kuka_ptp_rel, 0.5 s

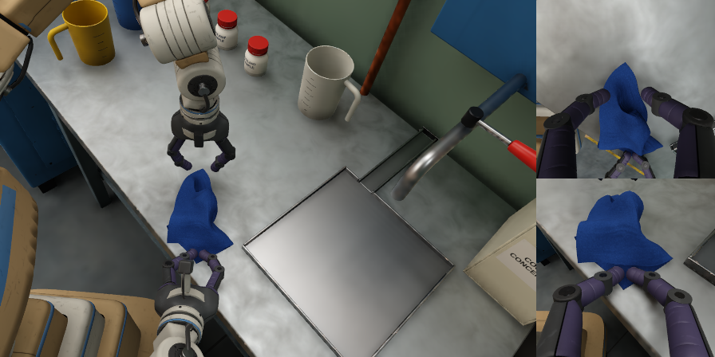R joints 65 8 -78 93 -40 -10 153, 345 164 812, 0 85 -52, 100 -1 0, 1, tips 0 -10 145, 0 8 146. L joints -43 133 48 127 -66 18 -13, 328 326 853, -1 0 -100, 100 7 -1, 34, tips 0 25 146, 0 -25 147. Torso joints 378. Camera 402 -98 1490, 7 54 -84, 99 5 12

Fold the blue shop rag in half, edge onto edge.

R: GRIP(4.6)
L: PTP_REL {A1 -3.40, A2 1.62, A3 -0.02, A4 2.40, A5 2.65, A6 -4.03, A7 4.01}
L: GRIP(7.5)
L: SET_thumb({thumb_x 0.0, thumb_y -13.8, thumb_z -4.0})
L: SET_index({index_x 0.0, index_y 19.1, index_z -5.9})
